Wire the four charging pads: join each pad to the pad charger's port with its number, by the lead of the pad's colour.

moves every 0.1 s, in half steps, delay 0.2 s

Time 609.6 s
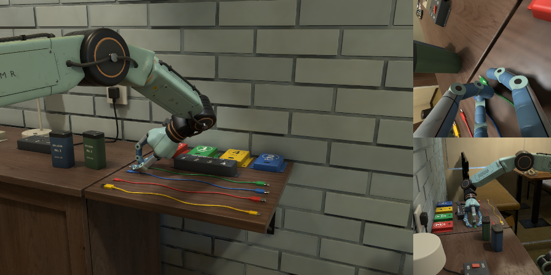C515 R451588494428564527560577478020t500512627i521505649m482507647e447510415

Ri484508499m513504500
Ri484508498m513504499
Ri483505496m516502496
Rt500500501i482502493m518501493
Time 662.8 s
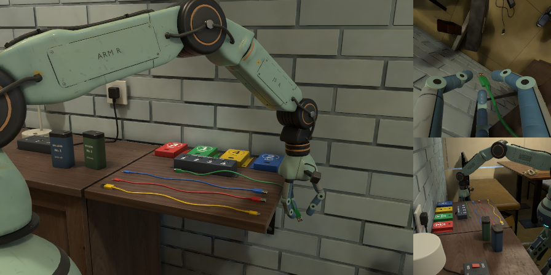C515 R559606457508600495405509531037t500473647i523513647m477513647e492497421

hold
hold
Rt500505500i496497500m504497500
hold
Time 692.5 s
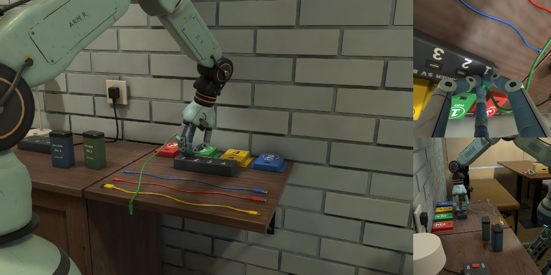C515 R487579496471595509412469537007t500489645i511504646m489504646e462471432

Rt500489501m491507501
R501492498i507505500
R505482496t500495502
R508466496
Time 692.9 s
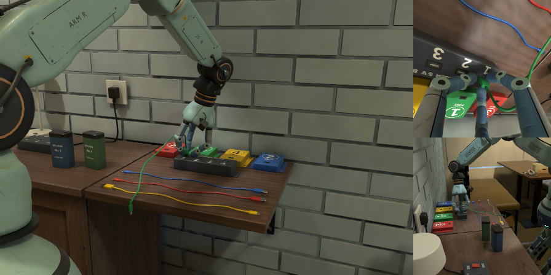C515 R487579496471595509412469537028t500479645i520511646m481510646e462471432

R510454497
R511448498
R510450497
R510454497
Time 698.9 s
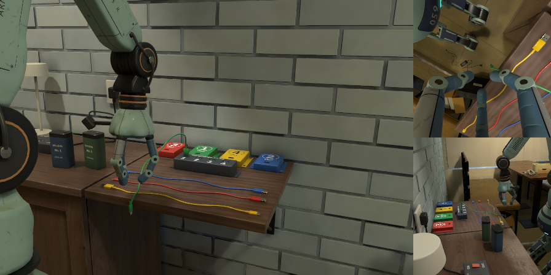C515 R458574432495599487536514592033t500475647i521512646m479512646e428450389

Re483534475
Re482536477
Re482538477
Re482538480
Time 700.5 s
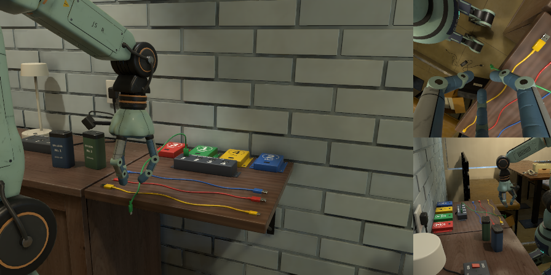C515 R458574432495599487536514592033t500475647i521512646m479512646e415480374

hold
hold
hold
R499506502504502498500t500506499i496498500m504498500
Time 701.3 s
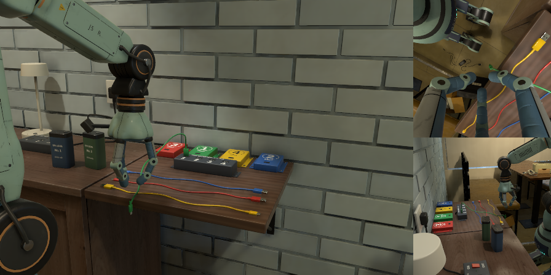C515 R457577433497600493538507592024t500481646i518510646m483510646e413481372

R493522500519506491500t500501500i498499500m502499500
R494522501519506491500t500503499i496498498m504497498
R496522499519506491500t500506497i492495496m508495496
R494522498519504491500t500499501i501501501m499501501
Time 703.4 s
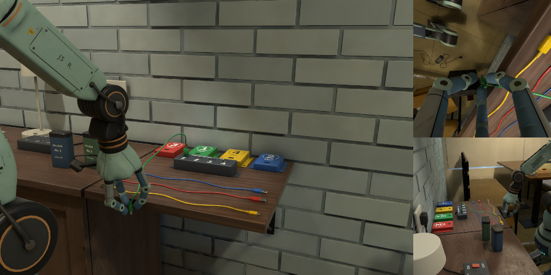C515 R456593435511597521545476586019t500482647i515509647m485508647e409481363

hold
hold
R501502498t500505500i495497500m505497500
R502504497
R501502498t500505500i495497500m505497500
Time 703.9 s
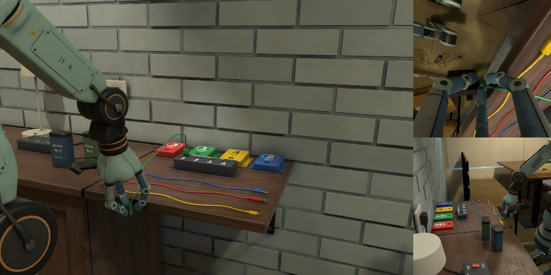C515 R456594435512597522545476586018t500483647i514508647m485508647e409481364

Rt500505500i495497500m506497500
Rt500505500i495497500m505497500
Rt500505500i499499499m501500499
Rt500502499i497499498m503499498
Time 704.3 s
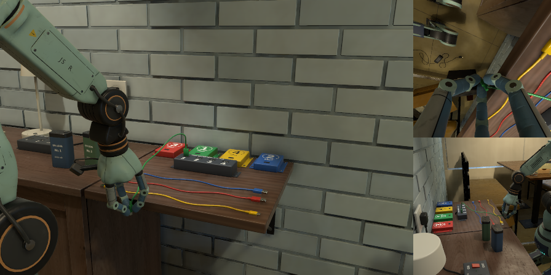C515 R456594435512597522545476586006t500490647i510505648m490505648e409481364

Rt500503498i492496496m508496496
Rt500506496i488494494m512494494
hold
R500498500
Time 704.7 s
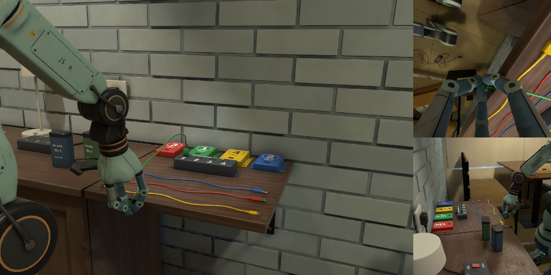C515 R456594435512597522545476586002t500492646i508504647m491504647e409481364

R498486496i490496495
R496470492t500505498
R495454494500496500500
R497444500500492500500
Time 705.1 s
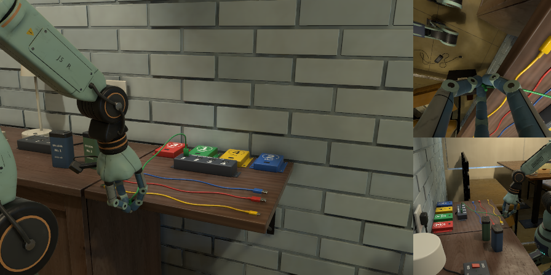C515 R456591434512597522545475586002t500492646i508503647m491504647e407482361

R503444517500488500500
R507444532499484502500
R510448544499482502500
R512452551500480500500
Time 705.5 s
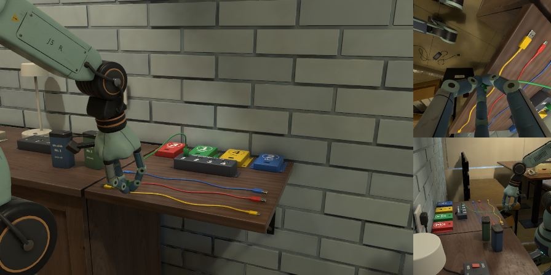C515 R456578437509597523537476590002t500492646i508503647m491504647e404483358

R512454555500480500500
R511458553500480500500
R511458553500474500500
R510458551500468500500
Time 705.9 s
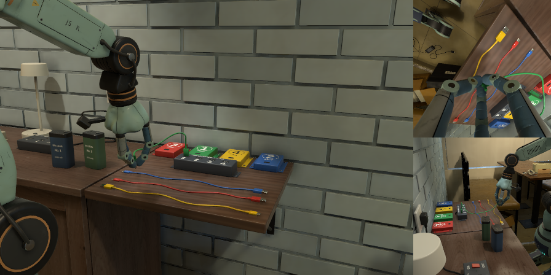C515 R458568449506597523523476594002t500492646i508503647m491504647e409481365

R510458554502466501500
R509460556502468501500
R509462559500468500500
R511464560501466498500
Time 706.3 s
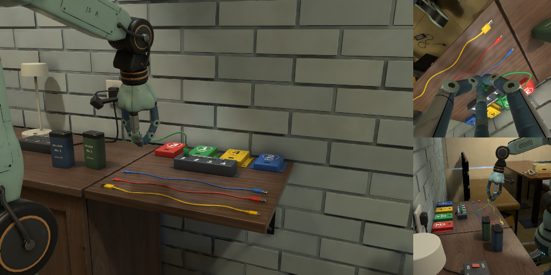C515 R460558461499597524499476597002t500492646i508503647m491504647e415481374

R514466559503466500500
R515470555502466501500
R516478556500466500500
R517486559500466500500
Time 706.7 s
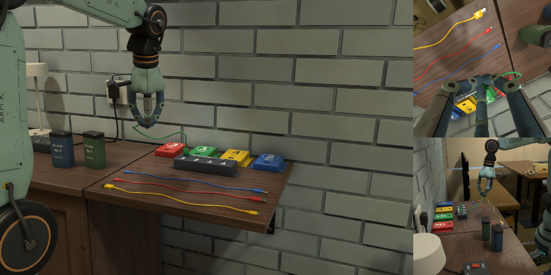C515 R463550474493597523474476593002t500492646i508503647m491504647e422481385

R517494559500468500500
R518502560502466501500
R524508559502466501500
R529510558501468498500
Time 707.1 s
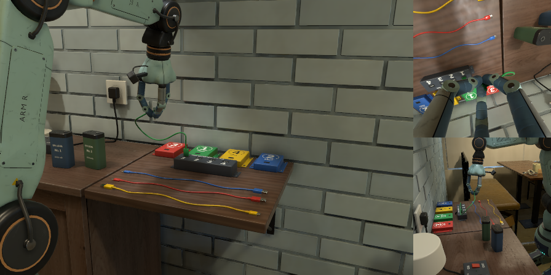C515 R467549487487597520450476583001t500492646i508503647m491504647e431485399

R535514557501466498500
R536518556502466501500
R540522551502468501500
R539524545501468498500
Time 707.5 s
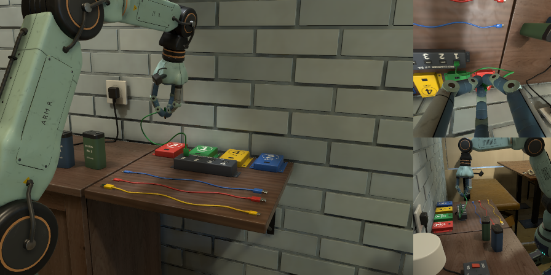C515 R474552499483597516430476568001t500493646i508503647m491504647e441493414

R539526541501468498500
R539528535500470500500
R546532528500476500500
R551538525502482501500
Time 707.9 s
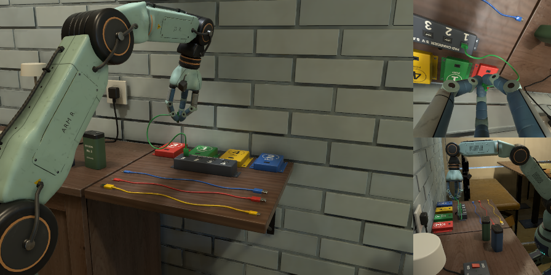C515 R483557508479597511416477549001t500493646i508503647m491503647e450505427

R550542519502484501500
R545546513500486500500
R531550505501492498500
R516550499501496498500
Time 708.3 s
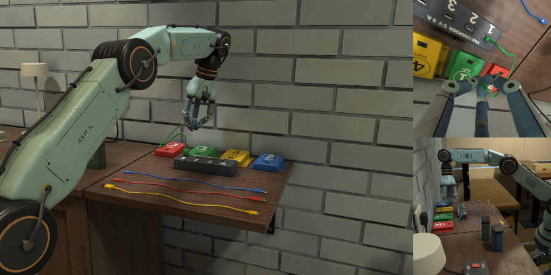C515 R493566512477597509410476537001t500493646i508503647m491503647e459517435

R505540496
R501530498
R500516500
R500504500
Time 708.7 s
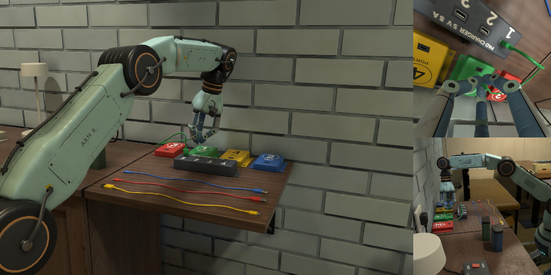C515 R495576512478597509410476536001t500493646i508503647m491503647e460517435

R500500500
hold
hold
hold
hold
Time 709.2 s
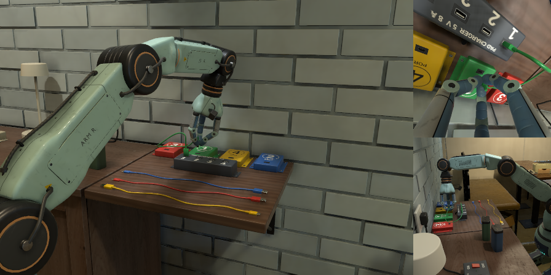C515 R495576512478597509410476536001t500493646i508503647m491503647e460517435

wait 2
R500506500498500499500
R500512500
R500514500500498497500
R500512500498498496500
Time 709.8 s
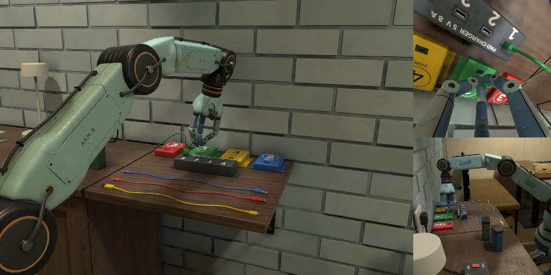C515 R495577512478597508410477536001t500493646i508503647m491503647e460517435

R500512500498498496500
R500512500498498496500
hold
R498502499
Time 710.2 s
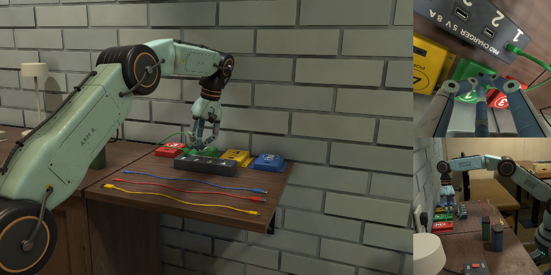C515 R496580512481598507408480535001t500493646i508503647m491503647e459517436

hold
hold
R500502503
R500504503
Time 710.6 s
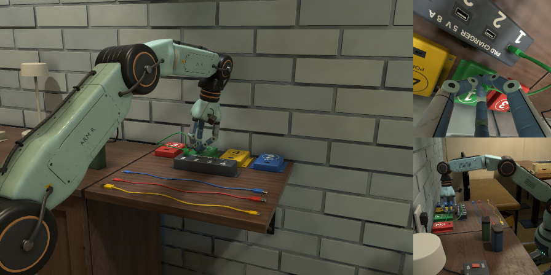C515 R495580512481598506408480535001t500493646i508503647m491503647e459517436

R500504500
R498502499
R500504500
R500506500
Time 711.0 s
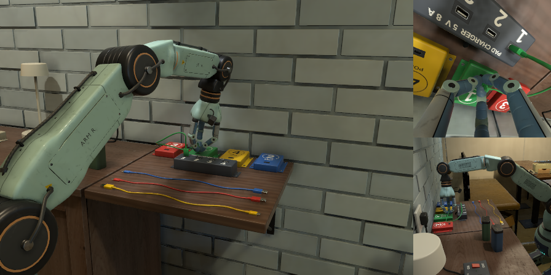C515 R495581512481598506408480535001t500493646i508503647m491503647e459517436

hold
hold
hold
Rt500508495i485493491m515493491
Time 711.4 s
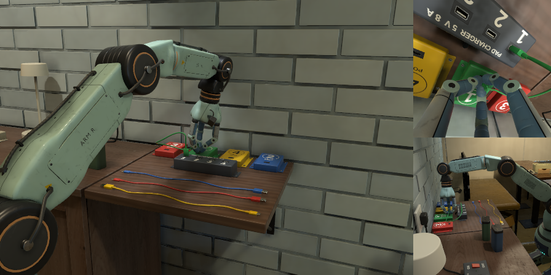C515 R495581512481598506408480535001t500493646i508503647m491503647e459517436

Rt500511494i482491489m518491489
R500504503i482491488m519491488
R499506502i482491488
R500508500
R500508500
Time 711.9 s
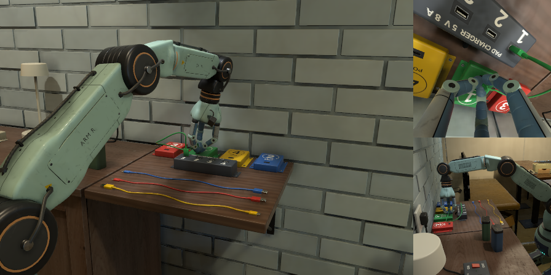C515 R495582512481598506408480535000t500494645i508503647m492503647e459517436

hold
hold
R499508502t500511494i480491487m520491487
Rt500512493i478490486m522490486
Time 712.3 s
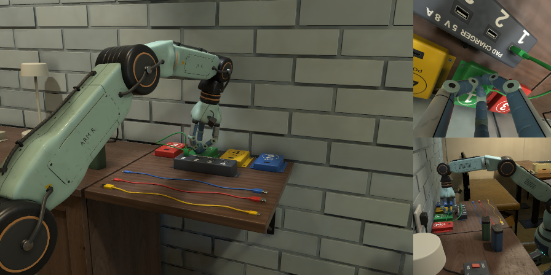C515 R495582512482598507408480535000t500494645i508502646m492503647e459517436

R499510502i478490485m522490485
R499512502
hold
R499512502
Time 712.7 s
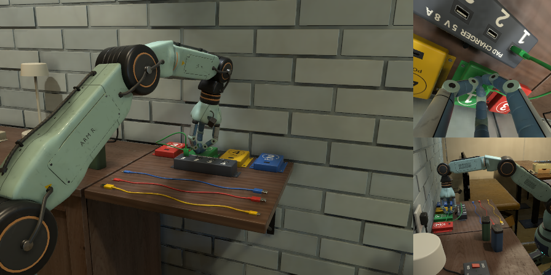C515 R495582512482598507408480535000t500494645i508502646m492503646e459517436

hold
hold
hold
R499512502
R499514502i478492485
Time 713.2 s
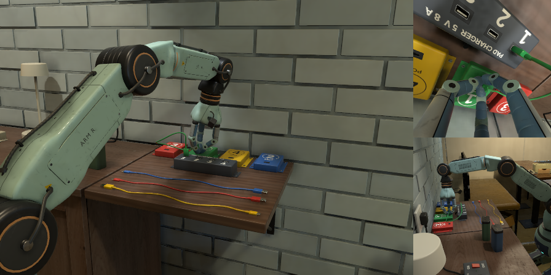C515 R496583512482598507408480535000t500494645i508502646m492502646e459518436

R497516500
hold
hold
R499512502
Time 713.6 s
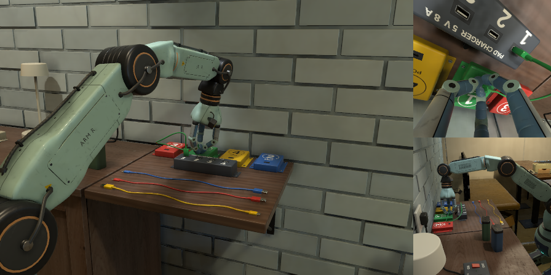C515 R496583512482598507408480534000t500495645i507502646m492502646e459517436

R499508502
R499506502
R499504502
Ri477492486m523492486
